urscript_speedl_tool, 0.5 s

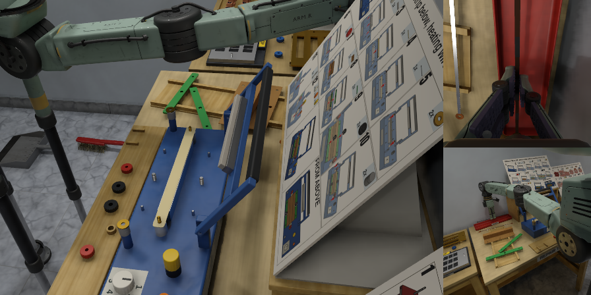R 261 595 875, 0 100 -1, 99 0 -15, 5. Base. Camera 660, -2 64 77, 100 4 0

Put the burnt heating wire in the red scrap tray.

speedl(in_tool([-0.001, 0.001, 0.027, 0.01, 0.02, 0.01]), a=5)
rq_move(255)
set_base([0.000, 0.000, 0.000])
